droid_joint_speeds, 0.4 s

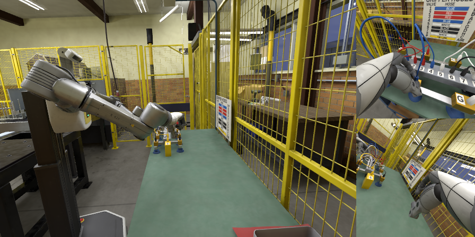R joints 50 105 -82 104 22 29 61, 580 -474 1113, 37 31 -88, 67 56 48, 12, tips 16 31 122, 18 71 123, 7 47 80, -11 44 71. L joints 40 67 -71 121 9 -48 126, 618 208 946, 21 -53 -82, -93 -36 0, 1, tips 18 -37 122, 20 -62 123, 7 -48 68, -11 -46 61. Torso joints 791. Base. Camera 328 -1261 1369, 30 93 -22, 95 -31 -4

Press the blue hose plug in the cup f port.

[0.00, -0.01, 0.00, -0.01, -0.01, 0.00, 0.01, 0.88, 0.000, 0.000, 0.000, 0.000, 0.000, 0.000, 0.000, 0.000, 0.000, 0.000, 0.000, 0.000, -0.02, -0.02, 0.00, -0.03, -0.02, 0.02, 0.00, 1.00, -0.001, 0.002, 0.001, 0.000, 0.000, 0.000, 0.000, 0.000, 0.000, -0.002, -0.004, 0.000, 0.000, 0.000, 0.000, 0.000]
